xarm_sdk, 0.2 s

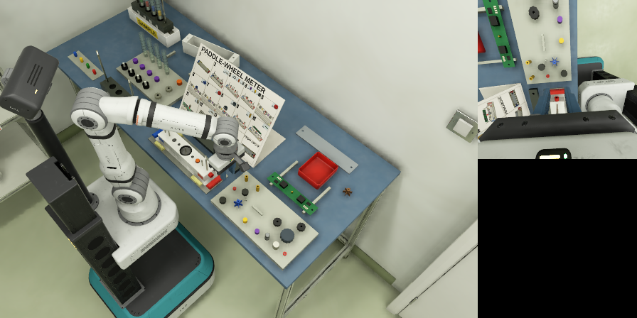R 290 -255 166, 1 0 -100, -100 1 -1, 28. Base. Camera -207 -819 1356, 39 40 -83, 72 -69 0
arm.set_servo_cartesian([289.6, -254.7, 165.9, -179.5, 0.2, -90.3])
arm.set_gripper_position(215)
base.move(0.0, 0.0, 0.0)

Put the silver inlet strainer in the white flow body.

arm.set_servo_cartesian([285.0, -312.6, 148.8, -179.7, -0.3, -90.3])
base.move(0.1, 0.0, 0.0)
